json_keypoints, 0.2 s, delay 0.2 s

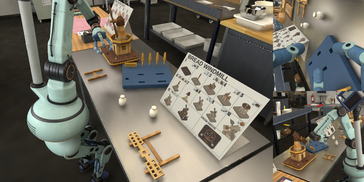R 264 5 191, -29 -83 -48, 38 36 -85, 51, tips 0 -33 146, 29 17 147, -29 17 147. Base. Camera -358 -878 690, 56 55 -61, 70 -71 0
{"arm": {"points": [298.6, 104.0, 248.9, 250.6, -8.1, 220.9, 277.8, 17.6, 160.8], "thumb": [0.0, -33.1, 146.2], "index": [29.1, 17.0, 146.8], "middle": [-29.0, 16.6, 147.1]}, "base": [0.0, 0.0, 0.000]}

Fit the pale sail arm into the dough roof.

{"arm": {"points": [275.8, -23.5, 242.5, 194.0, -106.0, 195.9, 229.7, -79.6, 140.6], "thumb": [0.0, -34.0, 146.9], "index": [29.4, 17.0, 146.9], "middle": [-29.4, 17.0, 147.1]}, "base": [0.1, 0.2, 0.000]}
